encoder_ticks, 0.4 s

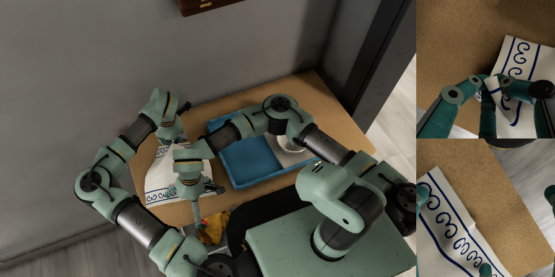R joints 89 -15 -93 89 -122 101 138, 344 199 20, -3 6 -100, -41 91 7, 142, tips 0 -80 147, 70 41 147, -70 41 147. L joints 88 37 -83 95 -135 111 -102, 563 197 61, 16 0 -99, -54 -84 -9, 2, tips 0 16 146, 5 2 148, -4 2 148. Torso joints 254. Base. Camera -74 246 1006, 53 -15 -84, -35 -94 -5
3057,1878,994,3059,664,3197,3620,142,0,-80,147,70,41,147,-70,41,147,3045,2472,1104,3134,509,3308,893,2,0,16,146,5,2,148,-4,2,148,254,0,0,2048

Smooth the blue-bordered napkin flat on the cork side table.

3067,1851,980,3011,679,3222,3609,142,0,-81,147,71,41,147,-70,41,147,3045,2472,1104,3134,509,3308,893,15,0,4,140,-19,11,132,18,11,132,254,0,0,2048
